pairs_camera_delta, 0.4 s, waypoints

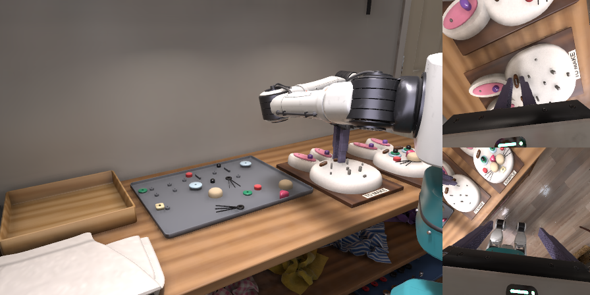R 676 -138 791, 3 94 33, 89 12 -43, 128. L 401 34 1145, 3 94 33, 24 32 -92, 21. Base. Camera 1238, -3 -94 -33

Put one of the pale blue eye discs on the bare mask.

R: position x=+0 y=+0 z=+0 | L: position x=-20 y=-31 z=-5 grip=+4 | base forward=+0 left=+0 turn_left=+0.0
